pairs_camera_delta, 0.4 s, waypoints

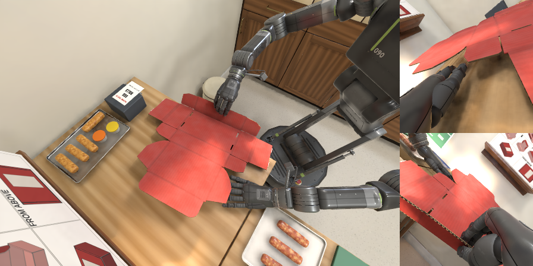R 105 -88 782, -24 74 63, -34 54 -77, 0, tips 16 39 124, 22 51 125, 4 51 125, -12 49 122, -28 49 109. L 141 227 685, -41 39 83, 91 29 31, 30, tips 56 -104 75, 27 -143 96, 4 -153 102, -18 -145 98, -40 -123 85. Base. Camera 1539, -1 -48 -88

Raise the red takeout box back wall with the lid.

R: position x=-2 y=+1 z=+0 rotation rx=+2.7 ry=+2.0 rz=-0.6 thumb thumb_x=+4 thumb_y=+31 thumb_z=-16 index index_x=-2 index_y=-17 index_z=-8 middle middle_x=+0 middle_y=-5 middle_z=-2 ring ring_x=+1 ring_y=-7 ring_z=-3 little little_x=+0 little_y=+1 little_z=+0 | L: position x=-56 y=-12 z=+15 rotation rx=-0.4 ry=-0.4 rz=+0.3 grip=+1 thumb thumb_x=+0 thumb_y=+0 thumb_z=+0 index index_x=+0 index_y=+0 index_z=+0 middle middle_x=+0 middle_y=+1 middle_z=+1 ring ring_x=+0 ring_y=+0 ring_z=+0 little little_x=+0 little_y=+0 little_z=+0
